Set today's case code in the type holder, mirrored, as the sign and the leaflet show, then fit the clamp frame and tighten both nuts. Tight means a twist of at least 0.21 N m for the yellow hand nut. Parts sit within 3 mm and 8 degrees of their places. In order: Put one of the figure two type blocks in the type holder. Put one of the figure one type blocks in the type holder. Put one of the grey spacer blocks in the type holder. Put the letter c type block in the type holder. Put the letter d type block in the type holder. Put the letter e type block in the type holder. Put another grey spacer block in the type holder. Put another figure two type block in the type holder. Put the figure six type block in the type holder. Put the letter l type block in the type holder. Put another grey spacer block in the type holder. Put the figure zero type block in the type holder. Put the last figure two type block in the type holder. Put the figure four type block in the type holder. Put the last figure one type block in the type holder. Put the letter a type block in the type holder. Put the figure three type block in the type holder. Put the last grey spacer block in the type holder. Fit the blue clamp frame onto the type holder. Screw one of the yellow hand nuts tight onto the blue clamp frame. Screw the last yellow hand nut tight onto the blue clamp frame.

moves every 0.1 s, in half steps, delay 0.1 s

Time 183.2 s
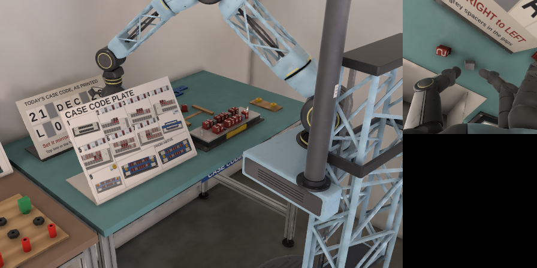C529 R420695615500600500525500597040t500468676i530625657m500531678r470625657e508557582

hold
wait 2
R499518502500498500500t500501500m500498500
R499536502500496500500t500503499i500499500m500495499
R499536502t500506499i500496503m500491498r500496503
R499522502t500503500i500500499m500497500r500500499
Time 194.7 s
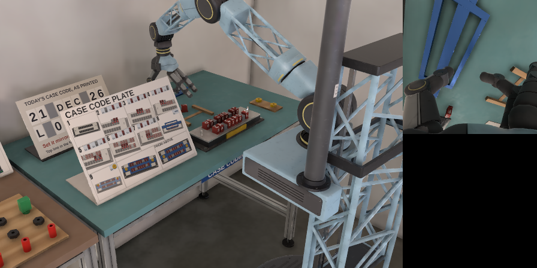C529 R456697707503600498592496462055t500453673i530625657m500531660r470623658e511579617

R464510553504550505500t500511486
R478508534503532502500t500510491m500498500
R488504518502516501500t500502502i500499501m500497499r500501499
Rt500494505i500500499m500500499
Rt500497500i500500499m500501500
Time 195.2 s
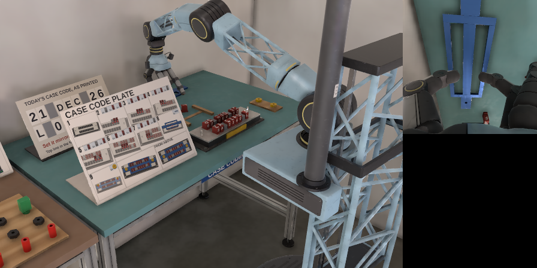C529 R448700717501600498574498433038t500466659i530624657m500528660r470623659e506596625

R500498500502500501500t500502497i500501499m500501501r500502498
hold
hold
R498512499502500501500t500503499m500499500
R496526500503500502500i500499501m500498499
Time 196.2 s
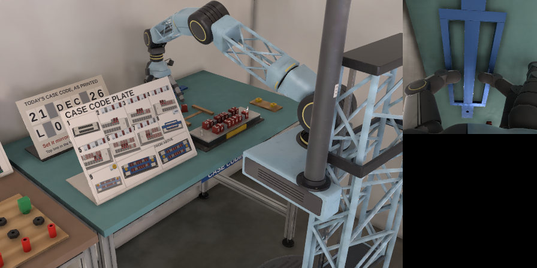C529 R447707718500600501574501432034t500469658i530623658m500527659r470622660e505598625

R500502500
Rr500505496
Rr500503497
Rt500502500m500499500r500501499
Rt500505500m500496500
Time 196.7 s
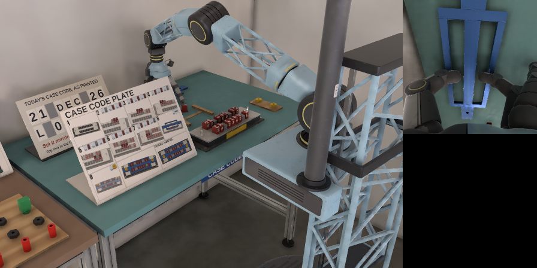C529 R447708718500600501574501433035t500470658i530624657m500528660r470625657e505598625

hold
Rt500504500m500496500
Rt500503500m500496500
Rm500496500
Rt500503500m500496500
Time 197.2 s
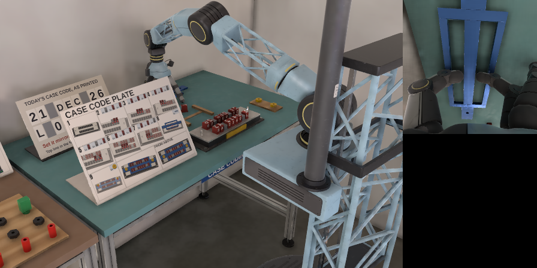C529 R447708718500600501574501432024t500475658i530624657m500522660r470625657e505599625

Rt500503500m500496501
Rt500504500m500496501
Rt500504500m500496500
Rt500504500m500501500
Rt500502498m500495497r500499501
Rt500507496i500495505m500486493r500496504
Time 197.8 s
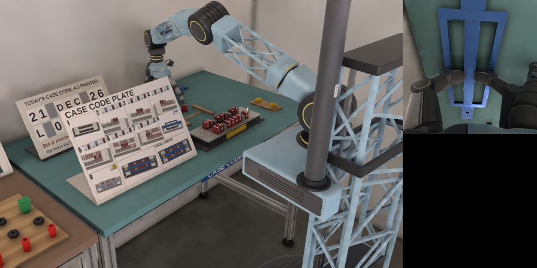C529 R447708718500600501574501432017t500478659i530624657m500519661r470625657e505599625

R501502498t500511493i500493506m500479488r500493506
Rt500513492m500477487r500491507
R500502500t500514492i500492506m500477487r500490508
Ri500492506r500493505
Ri500492506r500494504
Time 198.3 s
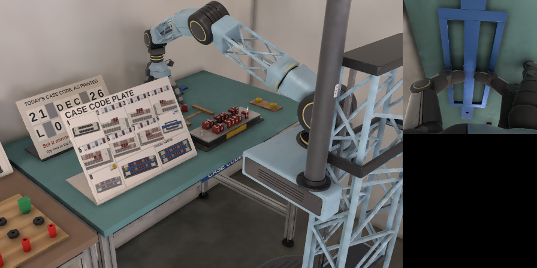C529 R447708717500600501574501433017t500478658i530616664m500518660r470614666e505598625

R500504500i500492505m500477486
Ri500492505r500493504
Ri500492505r500492505
Ri500492505r500492505
hold
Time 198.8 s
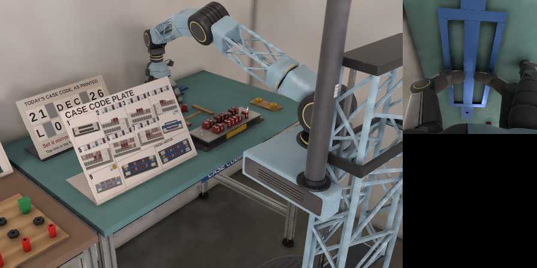C529 R447708717501600500574500433017t500478659i530611668m500518661r470611667e505599625

Ri500492505r500492505
R499502502502500504500
R499498502
R498494503
R496490502t500515491i500492505r500492505
R498478499502498504500i500492505r500492505
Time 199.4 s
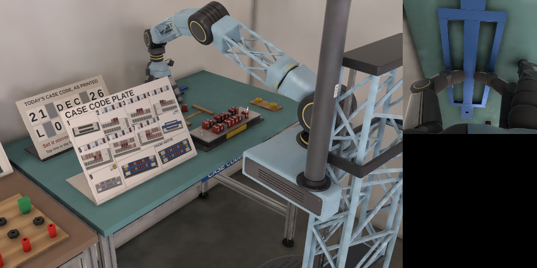C529 R448707717500600500574500432017t500478659i530608670m500518661r470608670e505599625

R503468495503490502500
R511460486502472501500
R519458474500454500500
R527468470500442500500
R531482467500436500500
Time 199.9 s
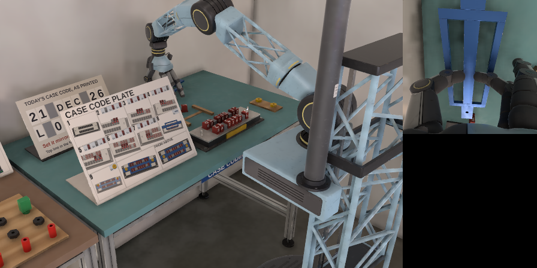C529 R450699713499600501589501454017t500478659i530601674m500518660r470601674e508589622

R533492464500434500500
R531492463500434500500
R532490461498432499500
R533492464498432499500
R533492464500432500500
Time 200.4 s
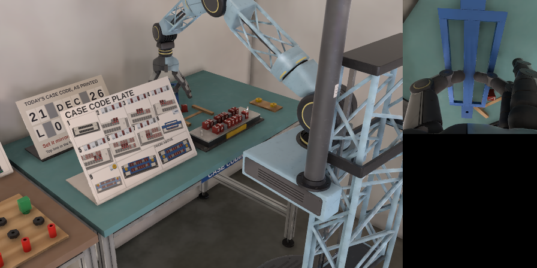C529 R459697703499600500599501517017t500478659i530600674m500518660r470601674e516574619

R532490461500432500500
R532492461498432499500
R532494461498432499500
R533496464499434497500
R531496463501434498500
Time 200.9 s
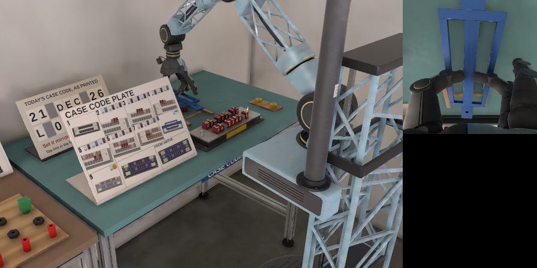C529 R468696693499600500568501574017t500478659i530600674m500518660r470601674e526563617

R531496463500432500500e544470505
R528494464498432499500
R530492465498432499500
R530494460500432500500
R535494461500434500500
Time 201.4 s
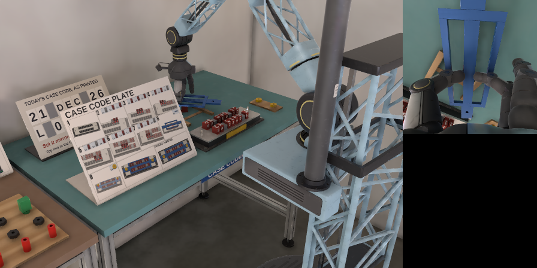C529 R476695683500600500508500600017t500478659i530600674m500518660r470601674e537555617

R534494462498434499500t500515490m500478487r500499500
R533496464498434499500
R533498467500434500500
R533506467500438500500r500497501
R527516470498446499500
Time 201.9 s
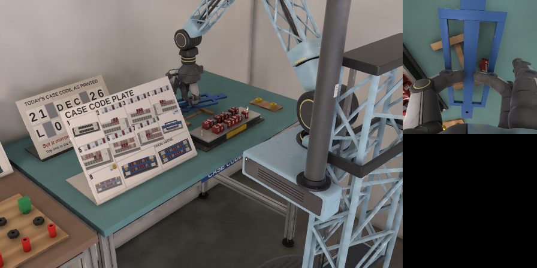C529 R485695673500600501447499585017t500478659i530600674m500518661r470600674e548548616

R517530478498462499500r500496501
R510538488498476499500
R503534495
R501522498498498499500
R501508498500500500500
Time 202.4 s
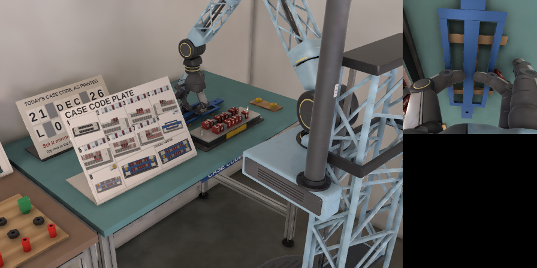C529 R488704669500600500427500568017t500478659i530600674m500518661r470595676e551550619

R500500500
hold
hold
R500500500t500508495m500488494
Rt500500501m500499500
R500502500t500499500m500501500
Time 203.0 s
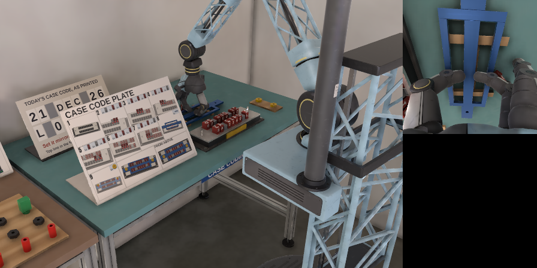C529 R488705669500600500426500568017t500478659i530600674m500518661r470595676e550550620

hold
Rt500498500m500502500
Rt500498500i500502499m500503500r500502499
Rt500494500i500503498m500506500r500504498
Rt500493499i500513492m500508499r500516492
Rt500495499i500514491m500506499r500520489
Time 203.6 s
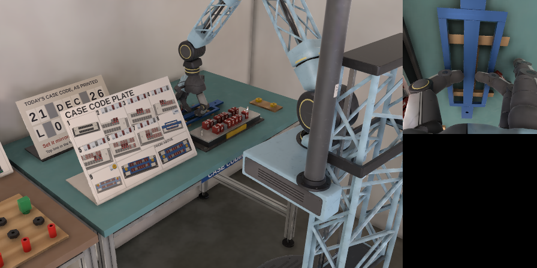C529 R488705669500600500427500568024t500474659i530602673m500522661r470597674e550551620

Ri500514491r500516490
Ri500509493m500501500r500515489
Ri500507494r500510492
R501490498r500508494
R501474498t500501500i500505496r500504497
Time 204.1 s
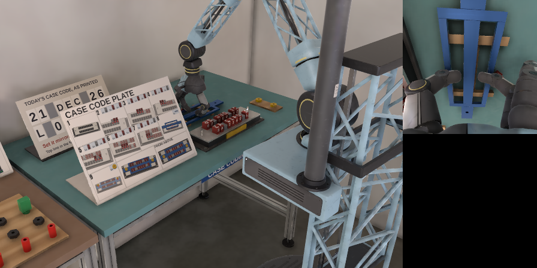C529 R488705669500600500427500568033t500471658i530617664m500527660r470622659e550551620

R500460500i500505496e521482490
R499456502i500505496e522482488
R502464501i500505495
R500474500
R500486500
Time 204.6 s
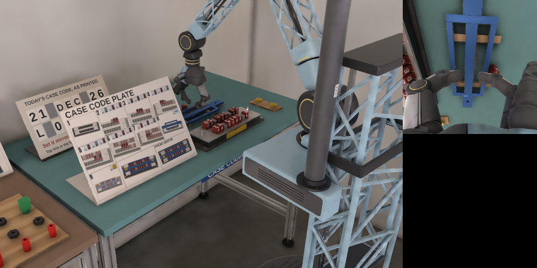C529 R488695669500600500427500568032t500471658i530622660m500527660r470624658e554546616

R500496500500498500500i500503497r500501499
Ri500503497
Ri500503497
Ri500503497
Rt500497503i500502498m500502503r500500499
Rt500488512i500495504m500516513r500493506
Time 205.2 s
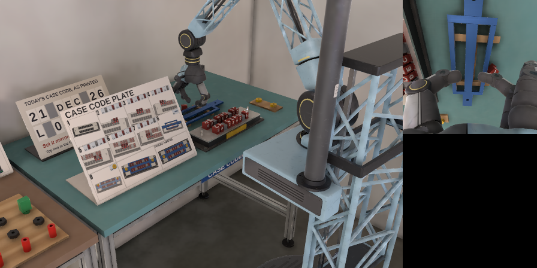C529 R488694669500600500426500567032t500471658i530618663m500527660r470623658e555546616

Rt500461521i500490507m500539519r500485511
Rt500446517i500482511m500549516r500476515
Rt500450508i500478511m500543507
Rt500468499m500525500r500482509
Rt500484496m500512498
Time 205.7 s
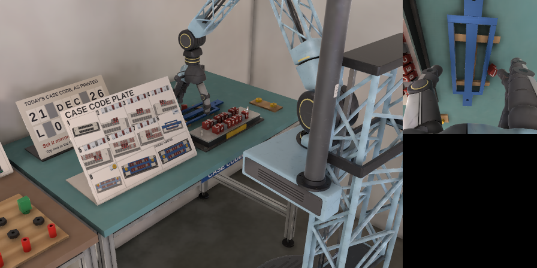C529 R488694669500600500426500567139t500418679i530594678m500580680r470599675e555546616

Rm500508498
hold
R500498500500510500500t500501499i500497499m500498499r500495500
R498498499500524500500t500505500i500493500m500492500r500492500
R499500497500546500500t500509500i500491500m500489500r500490500
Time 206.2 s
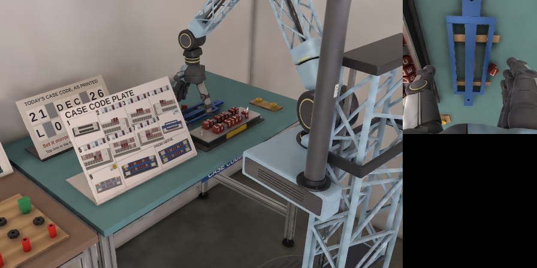C529 R488694669500600500428500569152t500409676i530589678m500589678r470590678e554546616

R499500497500568500500t500511500i500490500m500489500r500490500
R498498496500582500500t500510500i500490500m500491500r500490500
R497498493500586500500t500508500i500496500m500496500r500496500
R497500493500588500500i500496500m500498500r500496500
R497500493501590498500t500497500i500499500r500499500
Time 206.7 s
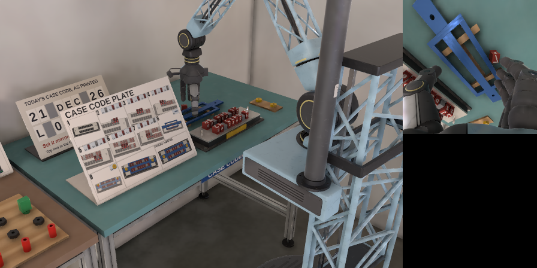C529 R488694668500600500492500600127t500423676i530575679m500574678r470575679e548544610

R496498495503590499500t500504502i500494501m500494501r500494501
R496498495502588501500t500499500i500499500m500499500r500499500
R496498495500588500500t500502500i500501500m500501500r500501500
R496500495501590498500t500508500i500498500m500498500r500498500e470502476
R496500495501590498500t500500499i500501499m500501499r500501499
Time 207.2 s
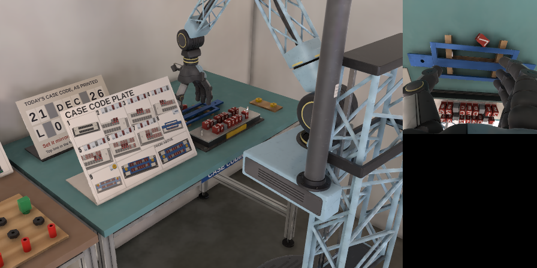C529 R487693666500600500571500570125t500424677i530573679m500572679r470573679e539544601

R498500496500588500500t500501500
R496500495500588500500t500498498i500501499r500501499
R496500495501590498500t500499499m500501500
R496500495501590498500
R496502495500588500500
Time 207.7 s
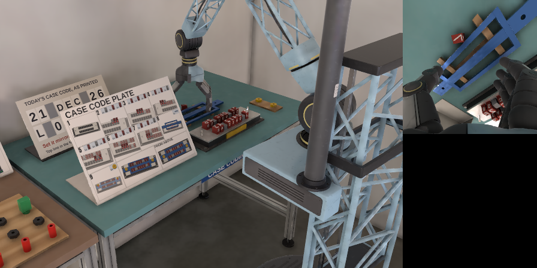C529 R486693665501600500600499500123t500426676i530573678m500572678r470573678e531545594

R498500496500580500500
R498498496498564499500
R498500496498546499500
R500502500501528498500
R500500500501514498500
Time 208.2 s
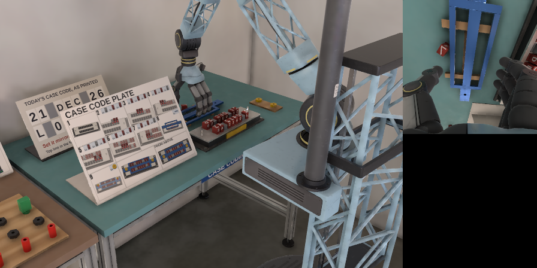C529 R485694664501600498576498435124t500426676i530573678m500573678r470572678e524547588

hold
hold
hold
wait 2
R499516502t500501500i500499500m500499500r500499500
R499530502502500501500
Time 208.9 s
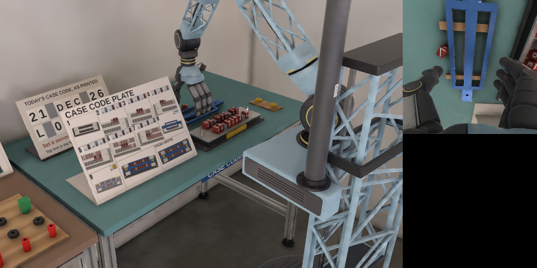C529 R485693664501600499574498433124t500426676i530573678m500573678r470572678e523547587

R498540503
R498538499
R497532501
R500520500
hold
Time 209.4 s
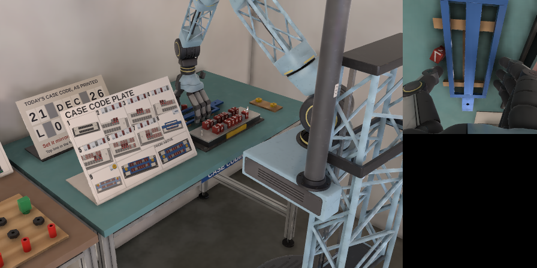C529 R484703664501600499574499433122t500426676i530572678m500572678r470572678e519552591

hold
hold
Rt500503500i500495500m500496500r500496500
Rt500506500i500492500m500493500r500492500
R500500500t500509500i500489500m500490500r500489500
Rt500510500i500489500m500489500r500488500
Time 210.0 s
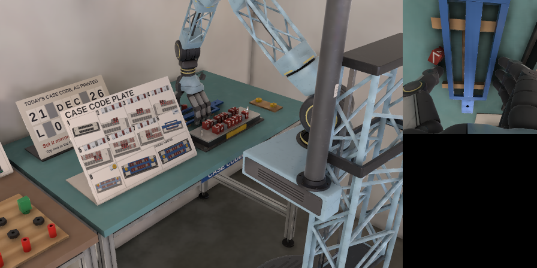C529 R485704664501600499574499433117t500428676i530568678m500569678r470569678e518552591

Rt500508500i500494500m500489500r500494500
Rt500506500i500499500m500495500r500499500
Rt500495500i500498500m500499500r500499500
Rt500504501i500494500m500496500r500494500
Rt500514501i500488500m500490500r500488500
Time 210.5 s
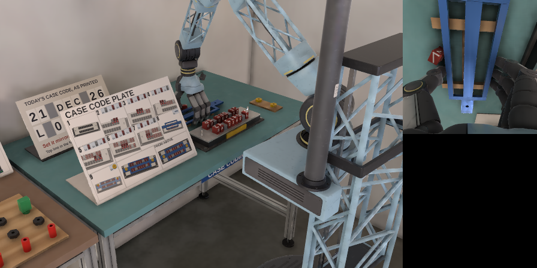C529 R485704664501600500574499433101t500435676i530561678m500560678r470560678e518552591

Rt500523500i500486500m500487500r500486500
hold
Rt500526499i500483500m500484500r500484500
Rt500525499i500484500
Rt500523499i500485500m500486500r500485500
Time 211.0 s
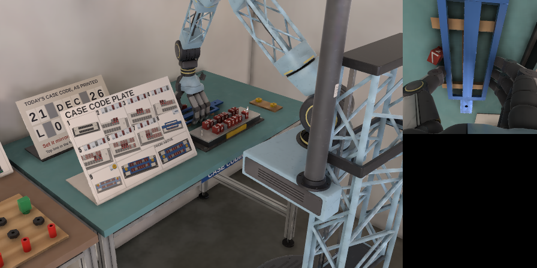C529 R485704664501600500574499433098t500435676i530557678m500557678r470556678e518552591

Rt500522499i500486499m500488499r500487499
R500490500t500520499i500488499r500488499
R500472500t500519500i500488500m500489500
R508454495t500519500i500489500m500490500r500490500
R518440488t500518500i500490500m500491500e537462476
R528440475r500491500
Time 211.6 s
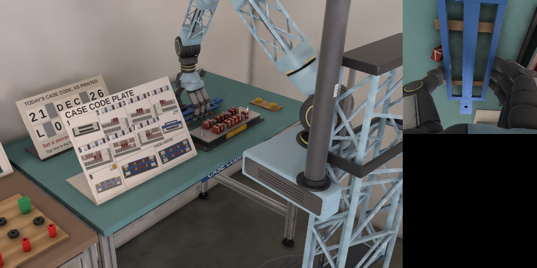C529 R485700664501600499574499433098t500434676i530556678m500556678r470556678e521549589

R541446462t500517500
R554456449
R566464442m500491500
R572472437
R575480432
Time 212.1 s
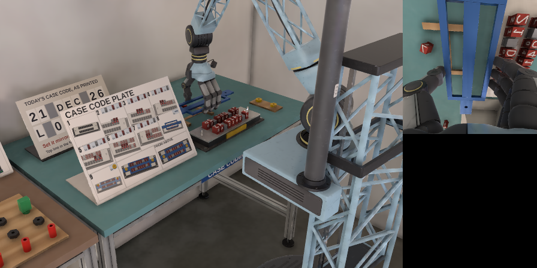C529 R498686653500600500574500433099t500434676i530556678m500556678r470556678e535536578

R574490433
R567498436
R553512451
R538526467
R521530483497500498500
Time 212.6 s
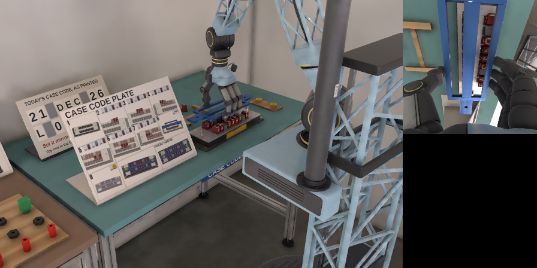C529 R516685636500600500574500433099t500434676i530556678m500556678r470556678e550527569

R509522494
R503512499
hold
hold
R500498500
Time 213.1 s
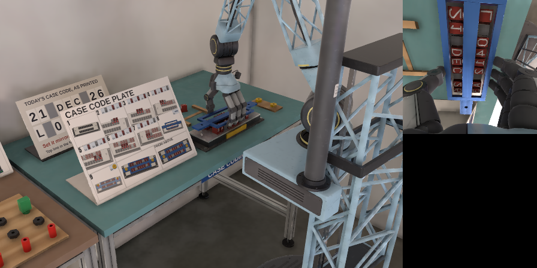C529 R519690634501600498574498433099t500434676i530556678m500556678r470556678e548529571

hold
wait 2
R497496498504500498500
R495496497506498494500
hold
hold
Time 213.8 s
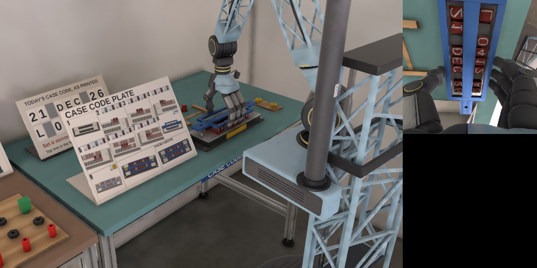C529 R518690633503600500574498433099t500434676i530556678m500556678r470556678e547529570

hold
R500498500
hold
hold
R500498500
R500500500
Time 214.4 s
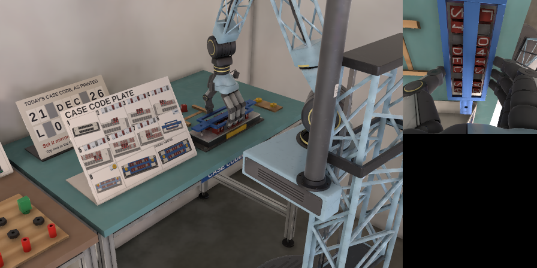C529 R518690633503600501574498433099t500434676i530556678m500556678r470556678e546529570

R500502500
R500506500
R502508501
R503508499
R500498500
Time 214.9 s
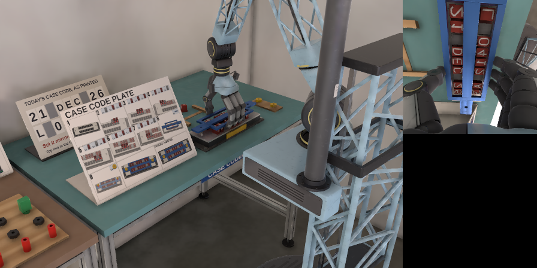C529 R518692634503600501574498433099t500434676i530557678m500556678r470556678e545529570

R500498500
hold
hold
hold
hold
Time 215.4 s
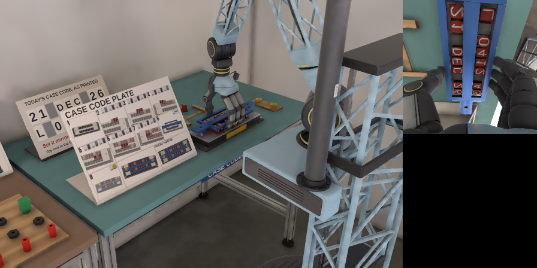C529 R518692633503600501574498433099t500434676i530556678m500556678r470556678e545529570

R501496498
R501492498
R500490500
R499492502
hold
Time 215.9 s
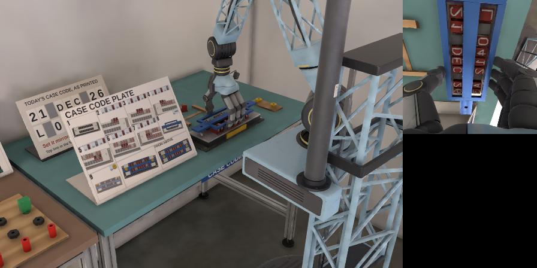C529 R518691633503600501574498433099t500434676i530556678m500556678r470556678e546529570

R500496500
hold
hold
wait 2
R503498499501502498500
R503502499
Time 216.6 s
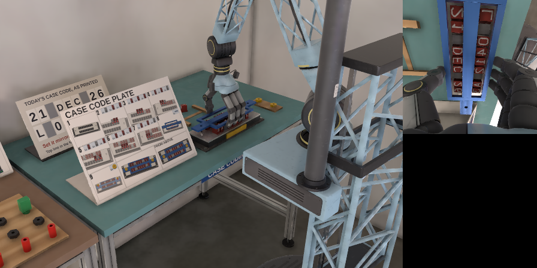C529 R518690633503600501574498433099t500434676i530556678m500556678r470556678e546529570

R500506500
R500508500
R500508500
R501508498
R500508500
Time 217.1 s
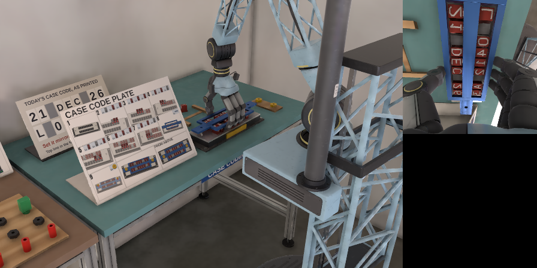C529 R518692633504600501574498433099t500434676i530556678m500556678r470556678e544530570

R500508500
R500508500
R500508500
R500508500
R500508500
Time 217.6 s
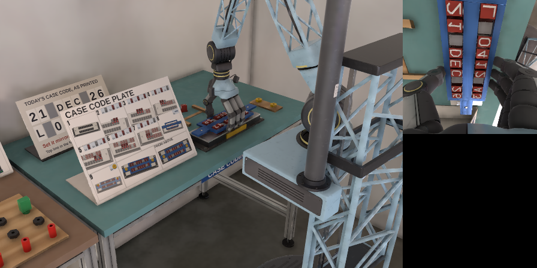C529 R518695633504600501574498433099t500434676i530556678m500556678r470556678e542531572

R500508500
R500508500
R500508500
R500506500
R500498500
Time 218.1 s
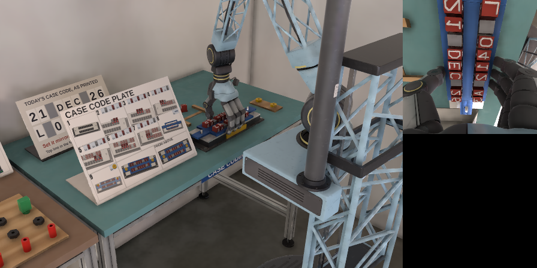C529 R518698633504600501574498433098t500435676i530556678m500556678r470556678e540532573

hold
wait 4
R500500500500500500500t500516501i500494500r500494500
Rt500513502i500496500m500494500r500497501
Rt500502504i500513501m500505503r500516502
Rt500485503i500538496m500518503r500542496
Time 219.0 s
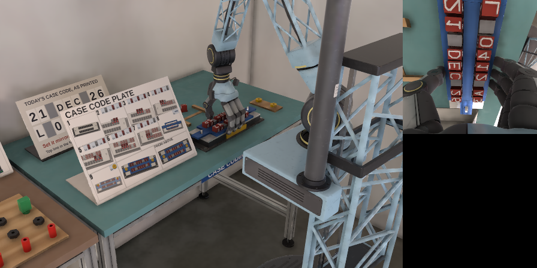C529 R518698633504600501574498433099t500435676i530557678m500557678r470557678e541532573

Rt500478501i500558485m500530500r500556485
Rt500475498i500550482m500524498r500550480
Rt500486498i500527486m500516497r500531482
Rt500493498i500514489m500508498r500515489
Rt500495498i500509493r500506495
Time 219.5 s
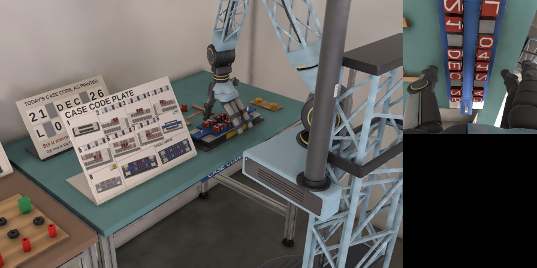C529 R518698633504600501574498433151t500412678i530616664m500586679r470619662e540532573

Rt500497499m500501500
R500490500t500501499m500495500
R502472501t500506500m500491500
R513452513500492500500t500510500m500490500
R531438530499478502500t500510499m500490499
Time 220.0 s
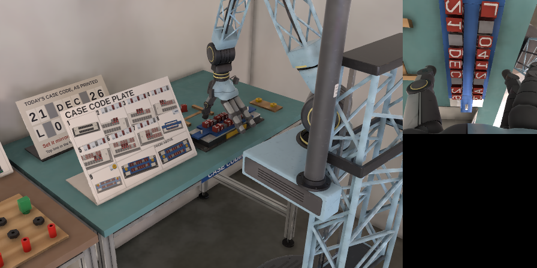C529 R518695633504600501574498433151t500411677i530625657m500585679r470624658e542531572

R548448548499464502500t500509499m500490499
R565472558500454500500t500508499m500489499
R570492564498450499500t500507500m500489500
R569500566498448499500t500507500m500489500
R565504568500450500500t500507500m500489501
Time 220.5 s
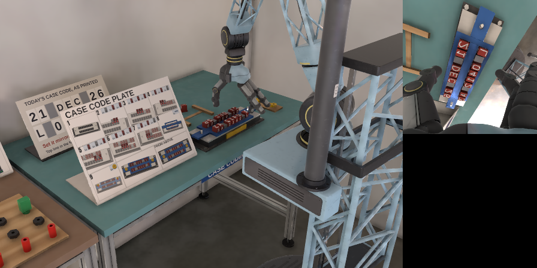C529 R532685646502600501593498462121t500424676i530625657m500569678r470624658e555527575

R565506566502452501500t500508499m500488500
R567506562499452502500t500508500m500488500
R569504563499450502500t500508500m500488500
R567504565500448500500t500509500m500489500
R567502569500446500500t500509500m500488500
